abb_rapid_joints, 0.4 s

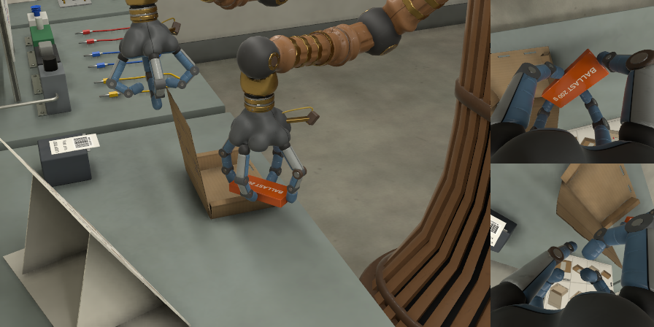R joints 5 55 -35 64 40 -106 -57, 830 -34 220, -1 17 -98, 3 98 17, 14, tips 0 0 179, 34 0 132, 0 34 132, -34 0 132. L joints -55 46 80 97 -47 -102 -86, 668 192 91, 1 0 -100, -60 80 0, 123, tips 0 71 178, 34 0 178, 0 -72 179, -34 0 179. Torso joints 463. Base. Camera 1083 1423 847, -26 -84 -47, -95 32 -4
T_ROB_R: MoveAbsJ [5.4,54.8,-35.3,64.4,39.6,-106.0,-56.9], vmax, fine, tool0;
T_ROB_R: g_MoveTo 14.5;
T_ROB_R: Set_thumb [0.0,-0.1,178.8];
T_ROB_R: Set_index [34.0,0.1,131.9];
T_ROB_R: Set_middle [0.2,33.9,132.4];
T_ROB_R: Set_ring [-34.2,0.0,131.9];
T_ROB_L: MoveAbsJ [-55.4,46.4,80.0,97.2,-46.6,-101.6,-86.0], vmax, fine, tool0;
T_ROB_L: g_MoveTo 123.5;
T_ROB_L: Set_thumb [0.0,71.0,178.4];
T_ROB_L: Set_index [33.8,-0.4,178.4];
T_ROB_L: Set_middle [-0.2,-72.1,178.5];
T_ROB_L: Set_ring [-34.3,0.3,178.7];
Set_torso [463.2];
Set_base [0.0,0.0,0.0];

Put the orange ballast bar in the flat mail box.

T_ROB_R: MoveAbsJ [5.4,54.8,-35.3,64.5,39.6,-106.1,-56.9], vmax, fine, tool0;
T_ROB_R: g_MoveTo 14.6;
T_ROB_R: Set_thumb [0.0,-0.2,178.9];
T_ROB_R: Set_index [33.9,0.4,132.5];
T_ROB_R: Set_middle [0.3,33.7,133.2];
T_ROB_R: Set_ring [-34.3,0.0,131.8];
T_ROB_L: MoveAbsJ [-59.8,45.2,76.6,95.1,-45.1,-103.0,-94.5], vmax, fine, tool0;
T_ROB_L: g_MoveTo 108.7;
T_ROB_L: Set_thumb [0.0,48.8,174.7];
T_ROB_L: Set_index [2.8,0.5,161.5];
T_ROB_L: Set_middle [-0.2,-37.1,171.8];
T_ROB_L: Set_ring [-2.3,-0.4,161.5];
Set_torso [461.7];
Set_base [-0.1,0.0,0.0];
